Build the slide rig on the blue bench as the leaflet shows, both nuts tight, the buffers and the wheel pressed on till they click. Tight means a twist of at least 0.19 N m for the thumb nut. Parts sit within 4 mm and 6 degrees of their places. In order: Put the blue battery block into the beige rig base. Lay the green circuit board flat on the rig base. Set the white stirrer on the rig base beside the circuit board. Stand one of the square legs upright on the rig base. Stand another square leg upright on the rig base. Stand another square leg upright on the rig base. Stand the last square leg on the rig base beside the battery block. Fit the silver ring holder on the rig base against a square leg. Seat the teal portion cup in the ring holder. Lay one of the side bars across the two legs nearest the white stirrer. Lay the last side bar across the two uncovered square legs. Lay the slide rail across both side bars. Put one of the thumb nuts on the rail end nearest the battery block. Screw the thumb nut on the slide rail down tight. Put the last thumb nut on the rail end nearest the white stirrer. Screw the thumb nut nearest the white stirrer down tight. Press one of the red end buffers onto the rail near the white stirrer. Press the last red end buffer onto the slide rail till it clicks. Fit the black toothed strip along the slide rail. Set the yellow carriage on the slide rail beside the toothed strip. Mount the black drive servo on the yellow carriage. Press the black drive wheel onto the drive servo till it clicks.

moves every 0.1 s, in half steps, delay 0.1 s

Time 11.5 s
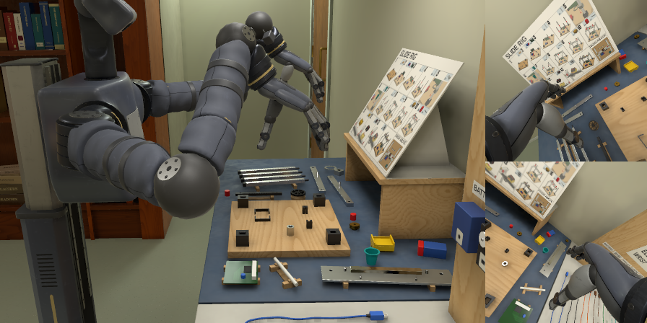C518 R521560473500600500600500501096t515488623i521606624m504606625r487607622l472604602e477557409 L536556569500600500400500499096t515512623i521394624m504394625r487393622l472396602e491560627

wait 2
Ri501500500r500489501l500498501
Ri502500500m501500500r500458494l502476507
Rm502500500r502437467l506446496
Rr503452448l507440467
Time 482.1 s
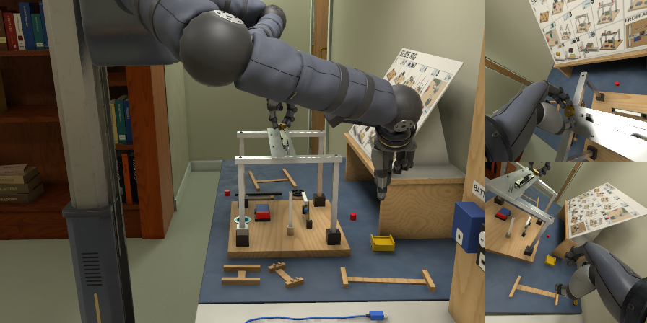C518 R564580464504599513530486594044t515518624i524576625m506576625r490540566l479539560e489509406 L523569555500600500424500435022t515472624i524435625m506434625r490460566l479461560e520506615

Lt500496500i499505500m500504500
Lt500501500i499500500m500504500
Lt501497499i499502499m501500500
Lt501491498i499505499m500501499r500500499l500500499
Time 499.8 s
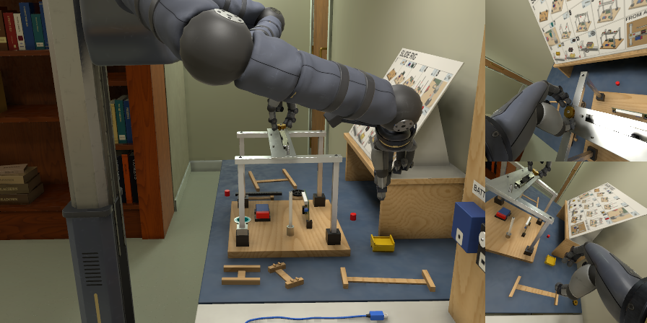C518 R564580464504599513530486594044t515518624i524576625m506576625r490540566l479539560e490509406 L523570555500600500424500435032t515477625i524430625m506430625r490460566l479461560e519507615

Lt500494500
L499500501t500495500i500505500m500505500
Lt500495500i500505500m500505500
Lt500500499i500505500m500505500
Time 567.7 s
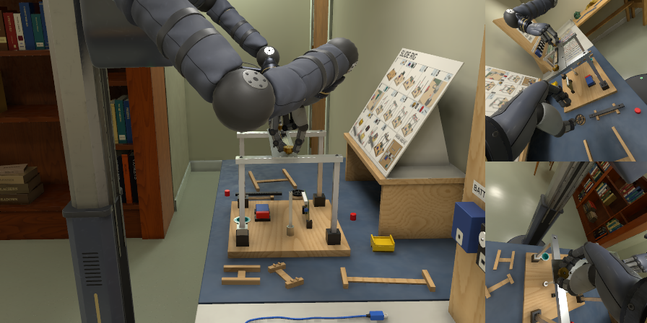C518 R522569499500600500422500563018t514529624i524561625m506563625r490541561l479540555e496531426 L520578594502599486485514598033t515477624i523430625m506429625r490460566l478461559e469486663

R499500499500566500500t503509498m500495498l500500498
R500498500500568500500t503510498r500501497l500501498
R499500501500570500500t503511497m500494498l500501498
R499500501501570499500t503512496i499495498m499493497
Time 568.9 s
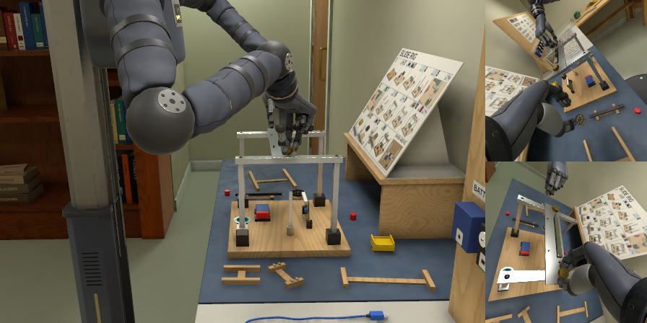C518 R522569499500600500562500579018t515529624i524561625m506563625r490543556l478542551e467536413 L520578594502599486485514598033t515477624i523430625m506429625r490460566l478461559e469486663

R500500500500570500500m500493497e463556550
R499500501500570500500
R499500501497570500500
R500500500497568500500
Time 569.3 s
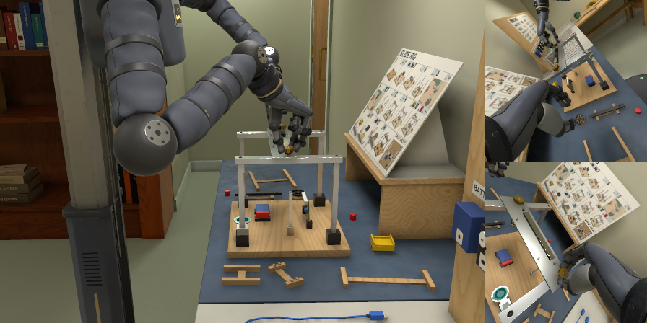C518 R522569499500600500593500536017t515530624i524561625m507563625r490543556l478542551e459548425 L520578594502599486485514598033t515477624i523430625m506429625r490460566l478461559e469486663

R500500500499568501500
R497500500499570501500
R499500501499570501500
R499500501497568500500
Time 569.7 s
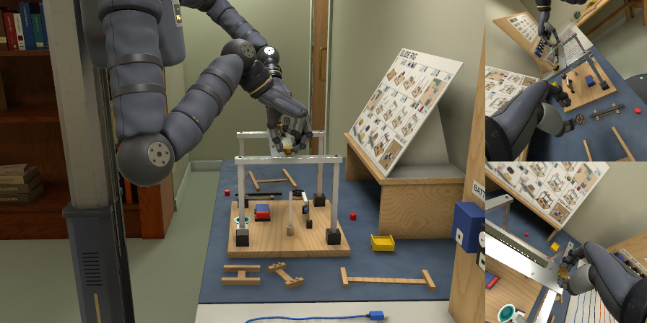C518 R522569499500600501599500485017t515530624i524561625m507563625r490543556l478542551e456558444 L520578594502599486485514598033t515477624i523430625m506429625r490460566l478461559e469486663

R499500501497558500500
R499500501499546501500e488516575
R500500500499528501500t503510497i498495499m499494498e485510558
Rt503508498i499496499m499495498
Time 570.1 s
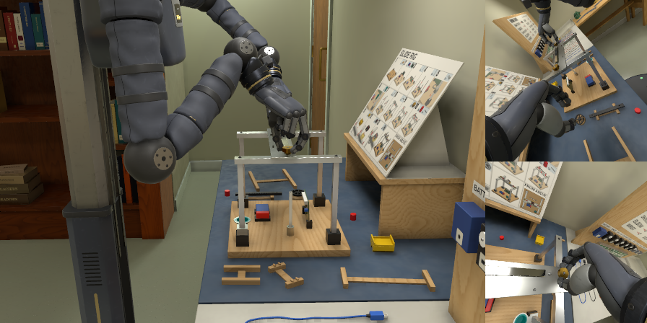C518 R522569499500600500588501453017t515530624i524561625m507563625r490543556l478542551e455561456 L520578594502599486485514598033t515477624i523430625m506429625r490460566l478461559e469486663

R500500500500502500500
R500500500
hold
Rt501508498i499496499m500496499
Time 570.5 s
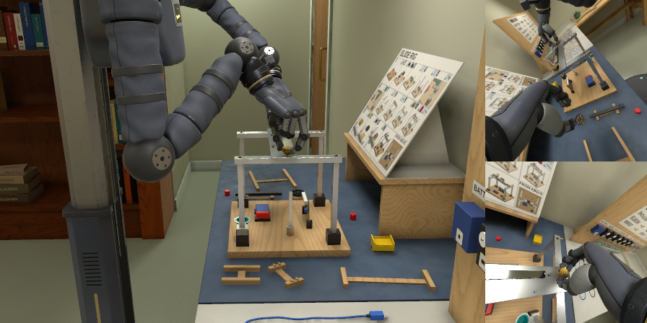C518 R522569499500600500587500451018t516529624i524561625m506562625r490543556l478542551e454562460 L520578594502599486485514598033t515477624i523430625m506429625r490460566l478461559e469486663

Rt500504499i499498499m500498499
Rt500499500i500501500m500501500
Rt500498500i500502500m500502500
Rt501497500i500503500m500503500
Rt500496500i500504500m500504500
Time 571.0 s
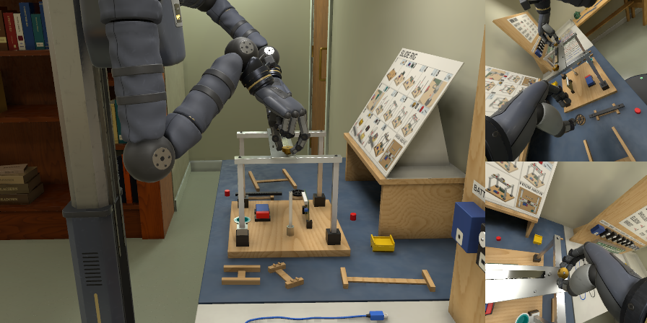C518 R522569499500600500587500451022t516527625i524564625m506565625r490543556l478542551e454562460 L520578594502599486485514598033t515477624i523430625m506429625r490460566l478461559e469486663

Ri500506500m500505500r500498502l500499501
Ri500505500r500498506l501498505
Rr500500505l500499504
Rr500500503l500499502
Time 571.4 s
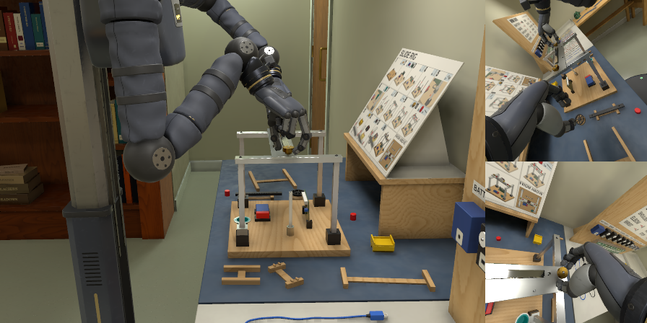C518 R522569499500600500587500451031t516524625i524570625m506570625r490541561l478540555e454562460 L520578594502599486485514598033t515477624i523430625m506429625r490460566l478461559e469486663

Rr500500502l501498503
R500496500r500500502
R499488501r500500502
R499488501500486500500r500500502l500500501
R500494500500466500500r500500502
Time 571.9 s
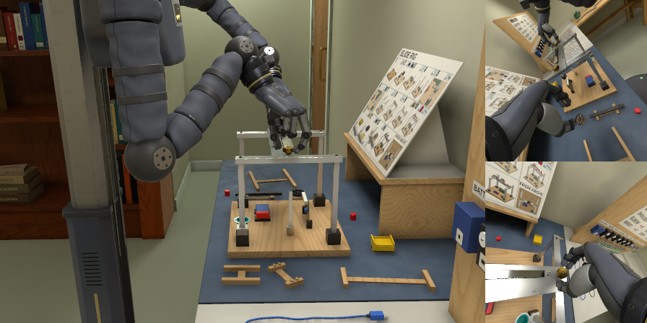C518 R522567499500600500588501452031t516524625i524570625m506570625r490541563l479538558e454561459 L520578594502599486485514598033t515477624i523430625m506429625r490460566l478461559e469486663

R501500499500442500500l500501501
R500500497500422500500r500499501e501474401
R500500497500412500500m501500500r500499501l500501501e510462384
R501500499501408499500
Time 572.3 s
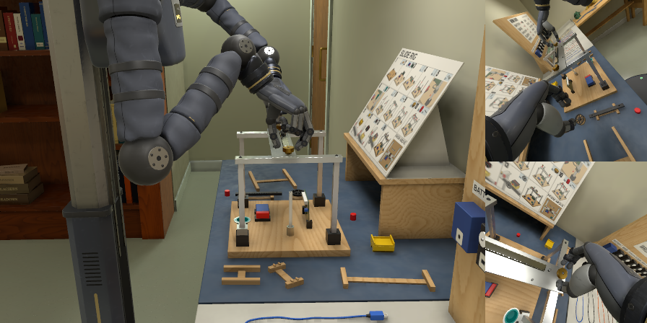C518 R522567499499600499600501498031t516524625i524570625m506570625r490540565l479539559e455556440 L520578594502599486485514598033t515477624i523430625m506429625r490460566l478461559e469486663

R501498499503408500500
R500498500501408501500
R500500500501406501500
R500500500503408500500
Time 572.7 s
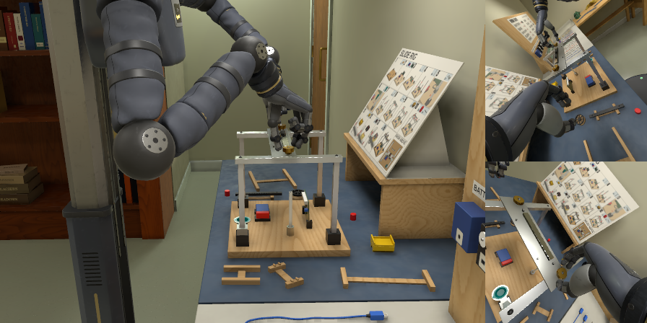C518 R522567499500600498578501563031t516524625i524570625m507570625r490540566l479539559e463543419 L520578594502599486485514598033t515477624i523430625m506429625r490460566l478461559e469486663

R501498499503408500500
R503498497503408500500e556460479
R503500500501408501500e558476501
R501500501501408501500e564488517
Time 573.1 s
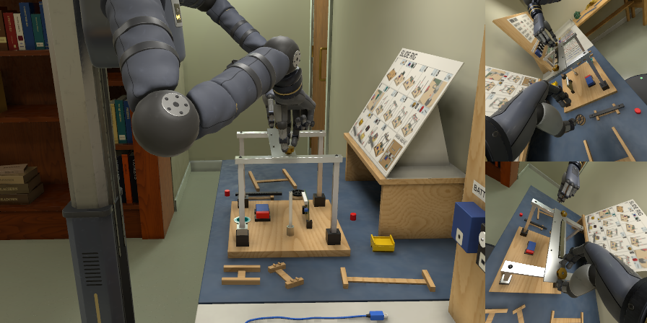C518 R522567499501600499520501598031t516524625i524570625m507570625r490540566l479539559e475534414 L520578594502599486485514598033t515477624i523430625m506429625r490460566l478461559e469486663

R501500501501408501500
R500500500501406501500
R500500500500406500500
R501500501500408500500
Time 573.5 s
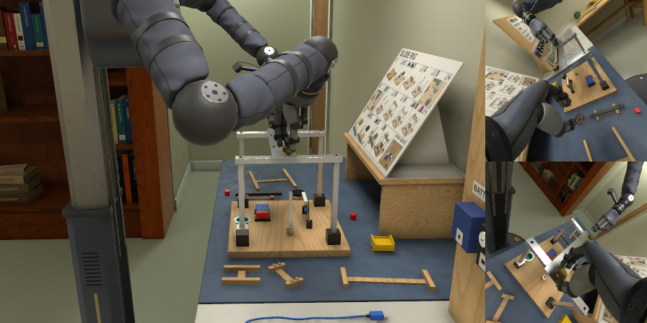C518 R522567499501600500451500587031t516524625i524570625m507570625r490540566l479539559e490532421 L520578594502599486485514598033t515477624i523430625m506429625r490460566l478461559e469486663

R500500500499422501500
R500500500499442501500
R500502500499466501500e530484515
R500508500500486500500e517482500
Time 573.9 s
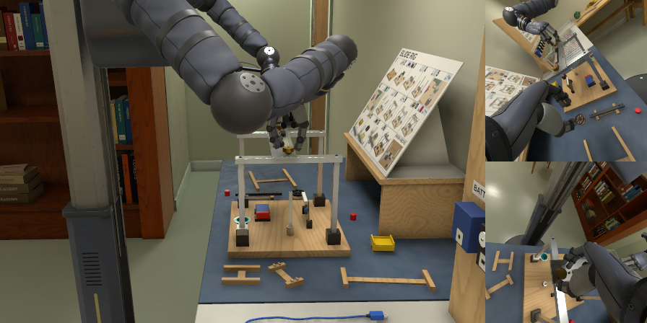C518 R522568499500600500414500551031t516524625i524570625m507570625r490540566l479539559e499530429 L520578594502599486485514598033t515477624i523430625m506429625r490460566l478461559e469486663

R499510499e506490497
R499506499
hold
R500502500
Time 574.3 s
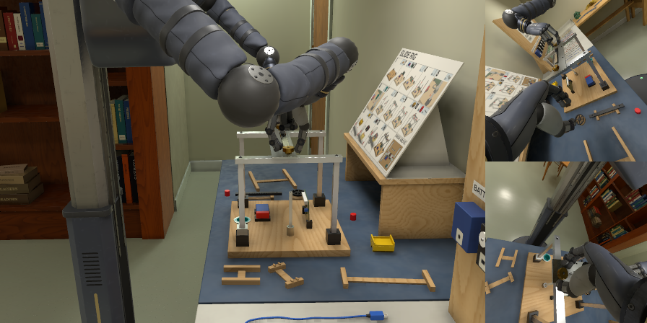C518 R522569499500600501413500549031t516524625i524570625m507570625r490540566l479539559e500529428 L520578594502599486485514598033t515477624i523430625m506429625r490460566l478461559e469486663

Rt499506500i500495500m500495500
hold
Rt500506500i500495500m500495500
Rt500505500i500495500m500495500
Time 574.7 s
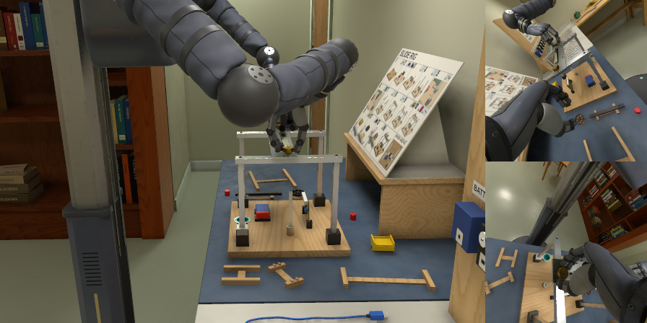C518 R522569499500600500413500549022t515528625i524566625m507565625r490540566l479539559e500529428 L520578594502599486485514598033t515477624i523430625m506429625r490460566l478461559e469486663

Rt500500499i500495500m500497500
Rm500500499
Rt501508498i499498499m499498499
Rt501514497i499498498m499496498r500500498l500500498
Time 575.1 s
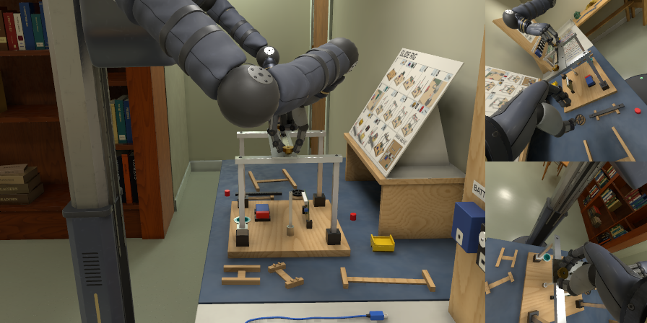C518 R522569499500600500413500549020t515527624i524562626m507564625r490540566l479539559e500529428 L520578594502599486485514598033t515477624i523430625m506429625r490460566l478461559e469486663

Rt501512498i499498499r500500497
Rt501509498i499496499m500495498r500500497l501500497
Rt501509498i499495499m500494498r500500497
Rr500500497l501501498
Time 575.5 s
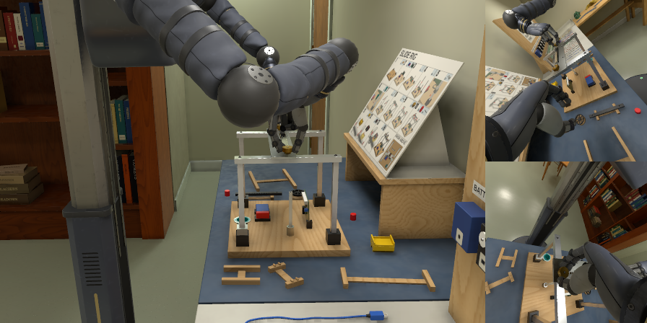C518 R522569499500600500413500549018t515530624i524563625m506564625r490540563l479539557e500529428 L520578594502599486485514598033t515477624i523430625m506429625r490460566l478461559e469486663

Rt500510497r500500497l500500498
R500500500500504500500r500500497l500500498
R500498500500518500500t500511497l500500498
R500498500500534500500i499495498m500494498r500501498l500501498
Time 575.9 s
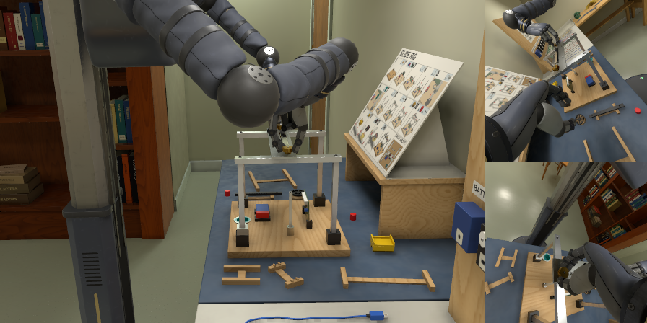C518 R522569499500600500414500552018t515530624i524563625m506563625r490540559l479540554e499529427 L520578594502599486485514598033t515477624i523430625m506429625r490460566l478461559e469486663

R499498499500550500500r500501498l500501498
R499498499500564500500t503511497
R500498500500568500500r500501499l500501499
R500498500500568500500t503513497i499494499m500493497
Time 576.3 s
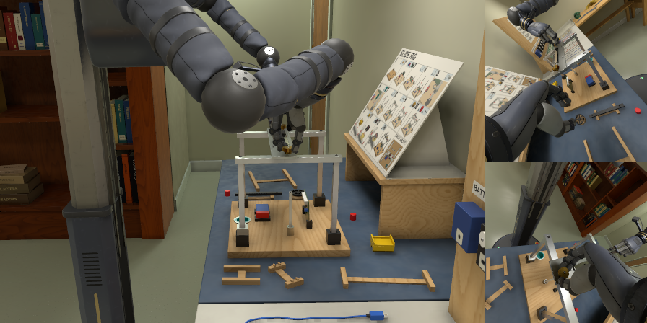C518 R522569499500600500442500581017t513531624i524562625m506563625r490541557l479541552e490530420 L520578594502599486485514598033t515477624i523430625m506429625r490460566l478461559e469486663

R500498500500570500500r499501499l500501499
R500498500500570500500r499501499
R500498500501568499500r500502499
R499498501501568499500t503513496
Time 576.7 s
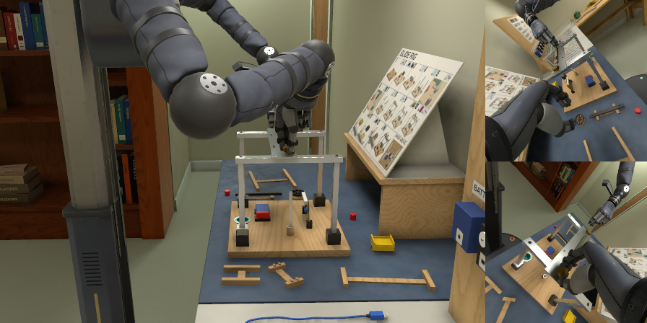C518 R523569499500600500490500600017t514531624i524562626m506563625r490542556l478542551e480530413 L520578594502599486485514598033t515477624i523430625m506429625r490460566l478461559e469486663

R497500500500568500500
R499500499500570500500
R499498501500570500500
R499498501500568500500
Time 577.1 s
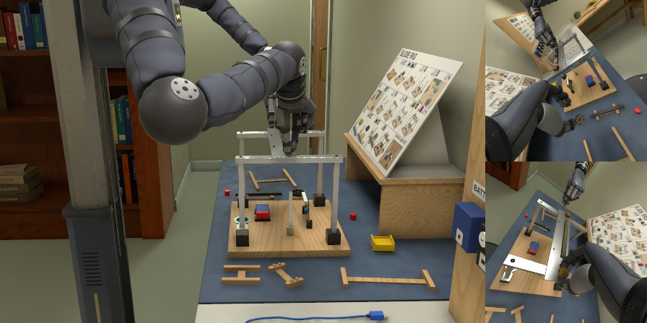C518 R522569499500600500541500591017t514531624i524562626m506563625r490543556l478542551e470532411 L520578594502599486485514598033t515477624i523430625m506429625r490460566l478461559e469486663

R499500501500568500500
R500500500499570499500
R499500501497570500500
R499500501499570501500
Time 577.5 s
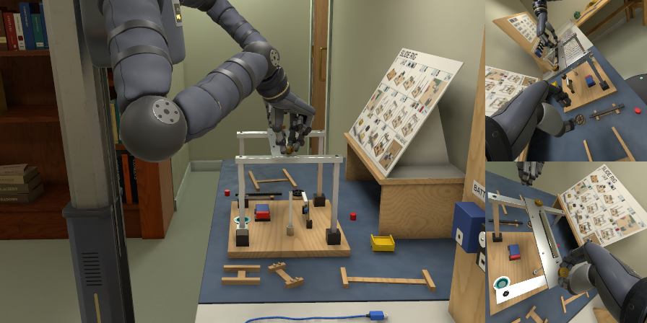C518 R522569499500600500581500559017t514531624i524562626m506563625r490543556l478542551e463542418 L520578594502599486485514598033t515477624i523430625m506429625r490460566l478461559e469486663

R499500501499570501500
R500500500497570500500
R500500500497568500500
R499500501499568501500
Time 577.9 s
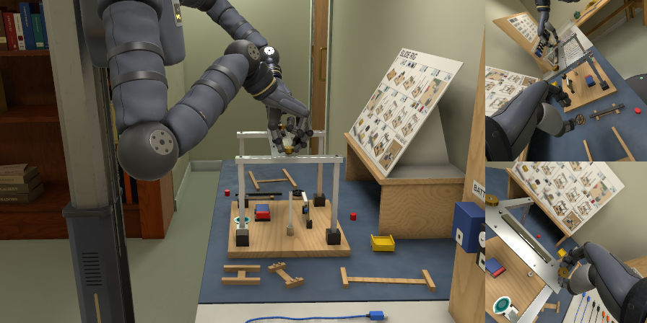C518 R522569499500600500600500510017t514531624i524562626m506563625r490543556l478542551e459553435 L520578594502599486485514598033t515477624i523430625m506429625r490460566l478461559e469486663

R499500501499570501500
R499500501499566501500
R499500501499552501500e493526582
R499500501499534501500e487518568
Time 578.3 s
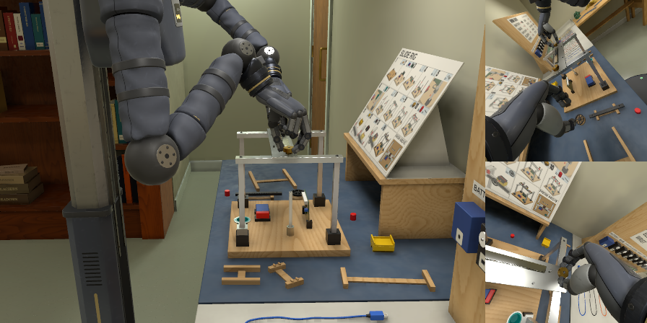C518 R522569499500600501592500461017t514531624i524562626m506563625r490543556l478542551e457560453 L520578594502599486485514598033t515477624i523430625m506429625r490460566l478461559e469486663

R499500501499516501500e492508540
hold
hold
hold
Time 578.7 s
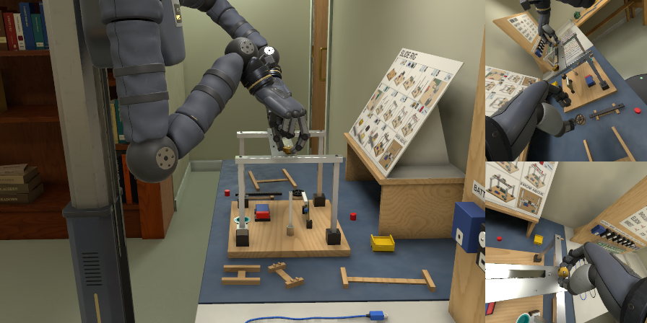C518 R522569499500600500587500451017t514531624i524562626m506563625r490543556l478542551e456561458 L520578594502599486485514598033t515477624i523430625m506429625r490460566l478461559e469486663

Rt503511497i499494498
Rt501505499i500497499m500497499
Rt500499500i500501500m500501500
Rt500498500i500502500m500502500
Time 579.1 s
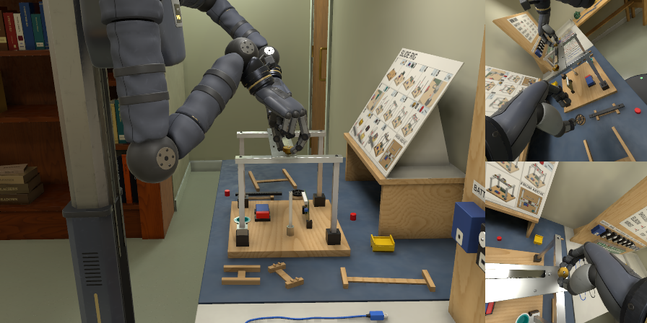C518 R522569499500600500587500451020t514529625i524563626m506564625r490543556l478542551e456561458 L520578594502599486485514598033t515477624i523430625m506429625r490460566l478461559e469486663

Rt500498500i499503500m500503500
Rt500497500i500504500m500504500
Rt500495500i500506500m500505500r500499502l500499501
Rt501496500i500504500m500503500r500498506l501498505
Rr500499504l500499504
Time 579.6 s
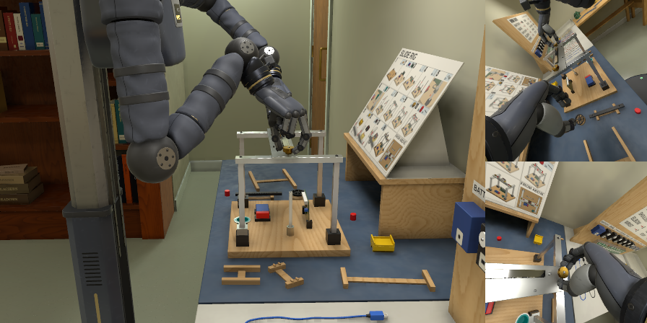C518 R522569499499600500587501451029t514525625i524569626m506569625r490542557l478541551e456561458 L520578594502599486485514598033t515477624i523430625m506429625r490460566l478461559e469486663

Rr500497504l501498504
Rr500498504l501498503
R500496500l501499503
R497490500l500500502
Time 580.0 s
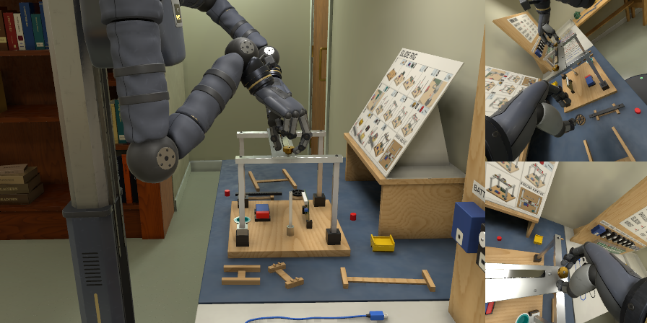C518 R522569499499600500587501451031t515524625i524570626m506570625r491539563l479538557e456561458 L520578594502599486485514598033t515477624i523430625m506429625r490460566l478461559e469486663

R497488500500488500500r500500502
R500492500500468500500l500500501e484498482
R501498499500442500500r500501501l500500501e477492455
R501500499500422500500e487480415
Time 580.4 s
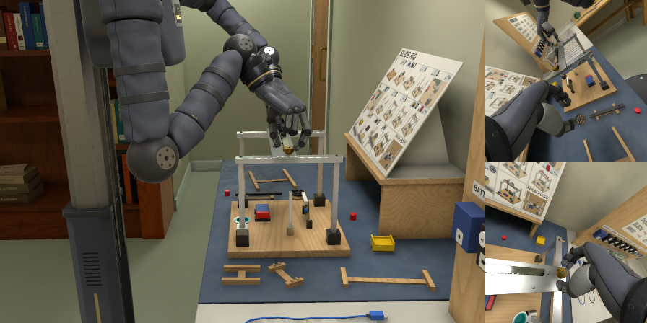C518 R522567500499600500594501467031t515524625i524570626m506570625r490539565l479539559e454560453 L520578594502599486485514598033t515477624i523430625m506429625r490460566l478461559e469486663

R500500497500412500500e504466390
R501500499501408499500
R500500500503406500500
R500500500501406501500
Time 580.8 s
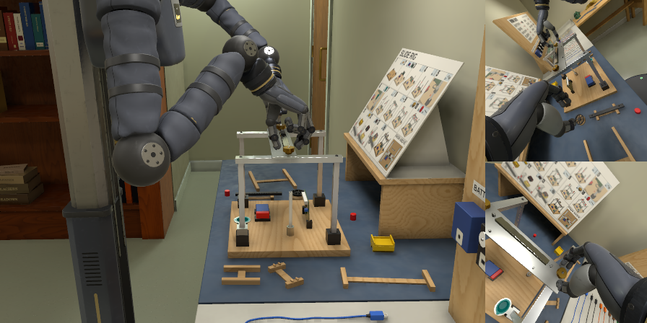C518 R522567499500600499595500532031t515524625i524570626m506570625r490540566l479539559e457551430 L520578594502599486485514598033t515477624i523430625m506429625r490460566l478461559e469486663

R499500501501408501500
R500500500503408500500
R501500499503408500500
R501498499501408501500e558460475
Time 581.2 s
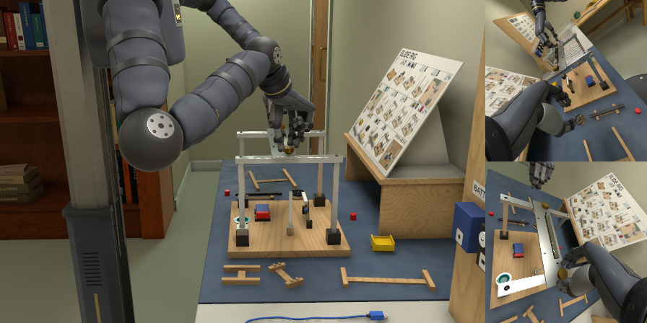C518 R522568500500600499551501586031t515524625i524570626m506570625r490540566l479539559e468538415 L520578594502599486485514598033t515477624i523430625m506429625r490460566l478461559e469486663

R501498499501408501500e562476499
R503498500501408501500e565484513
R501500501501408501500e568490527
R500500500501406501500
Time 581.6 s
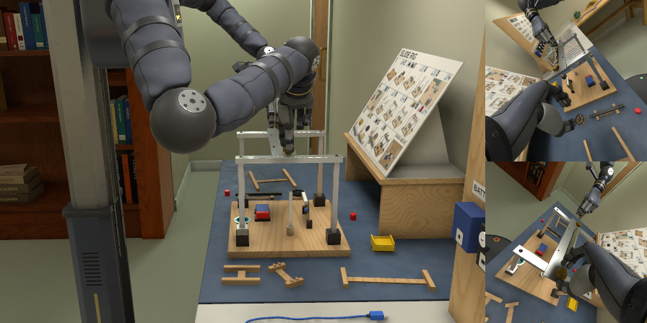C518 R522567499501600499485501599031t515524625i524570626m506570625r490540566l479539559e482534418 L520578594502599486485514598033t515477624i523430625m506429625r490460566l478461559e469486663

R500500500501406501500e576486540
R500500500499408501500e574484544
R500500500499422501500
R500498500500442500500e546486530
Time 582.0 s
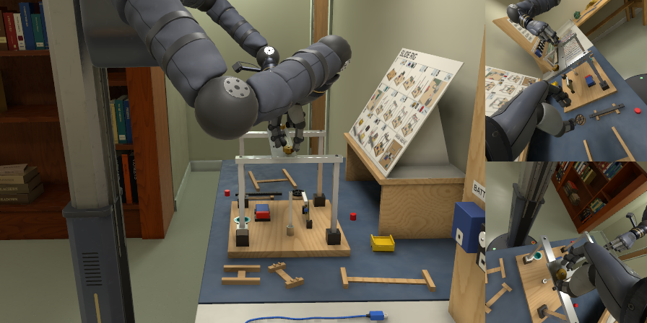C518 R522567499500600500425500567031t515524625i524570626m506570625r490540566l479539559e496531427 L520578594502599486485514598033t515477624i523430625m506429625r490460566l478461559e469486663

R500502500500466500500e528486514
R499508499
R499510499500498500500
R501508499
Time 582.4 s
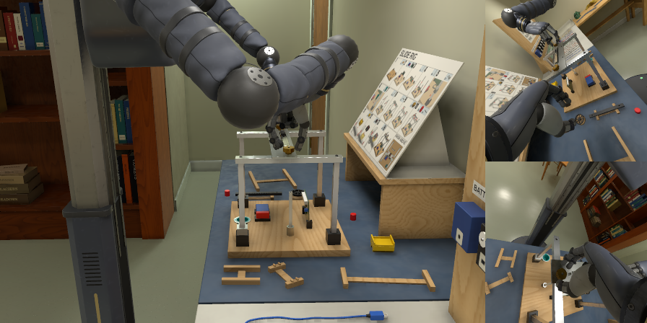C518 R522568500500600500413500549031t515524625i524570626m506570625r490540566l479539559e500530429 L520578594502599486485514598033t515477624i523430625m506429625r490460566l478461559e469486663

hold
hold
Rt500502500i500498500m500499500
Rt500506500i500494500m500495500
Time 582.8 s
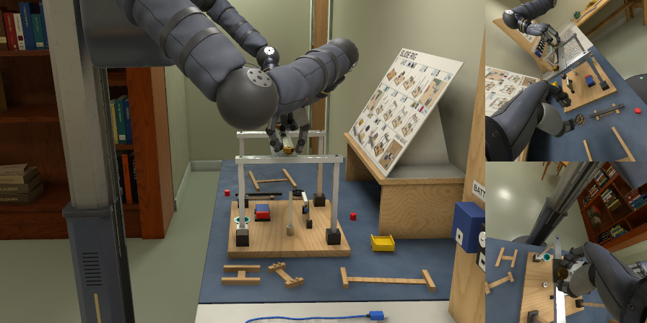C518 R522569499500600501413500549031t515524625i524570626m506570625r490540566l479539559e499530429 L520578594502599486485514598033t515477624i523430625m506429625r490460566l478461559e469486663

R499500499
Rt500505500i500494500m500495500
Rt500505500i500494500m500495500
Rt500500499i500496500m500495500
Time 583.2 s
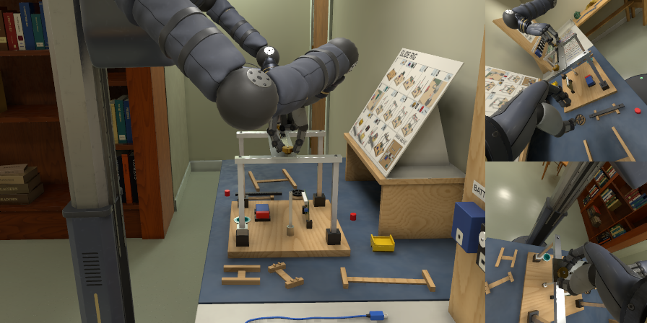C518 R522569499500600501413500549020t515529625i524564626m506564625r490540566l479539559e499530429 L520578594502599486485514598033t515477624i523430625m506429625r490460566l478461559e469486663

Rt500503499i500498499m500499500
Rt501510498i499497499m500499499r500500499l500501499
Rt502515496i499495498m500497498r500500497l501500497
Rt501515496i499493498m500495498l501500497
